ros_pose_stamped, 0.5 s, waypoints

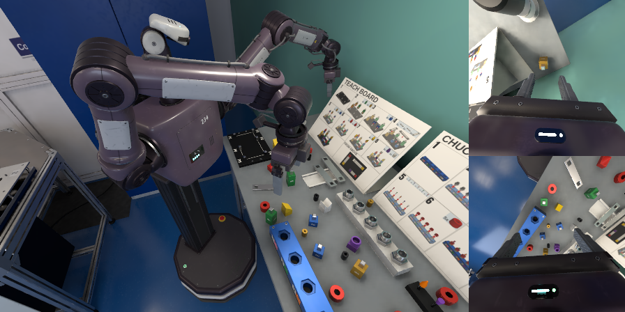R 444 4 258, 0 0 -100, 0 100 0, 110. L 356 713 158, 13 3 -99, -24 97 0, 48. Base. Camera 596 -390 707, -48 58 -66, 82 56 -11
right_pose: {position: {x: 0.4436, y: 0.0039, z: 0.2579}, orientation: {x: 0.000, y: -1.000, z: 0.001, w: 0.001}}
right_gripper: {position: 0.1100}
left_pose: {position: {x: 0.3558, y: 0.7129, z: 0.1577}, orientation: {x: -0.121, y: 0.990, z: 0.007, w: 0.068}}
left_gripper: {position: 0.0483}
base: {forward: 0.0000, left: 0.0000, turn_left: 0.000}

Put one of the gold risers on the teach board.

right_pose: {position: {x: 0.4434, y: 0.0042, z: 0.2579}, orientation: {x: 0.000, y: -1.000, z: 0.001, w: 0.000}}
left_pose: {position: {x: 0.3714, y: 0.7126, z: 0.1022}, orientation: {x: -0.121, y: 0.990, z: 0.007, w: 0.069}}
left_gripper: {position: 0.0482}
base: {forward: 0.0001, left: -0.0002, turn_left: 0.000}
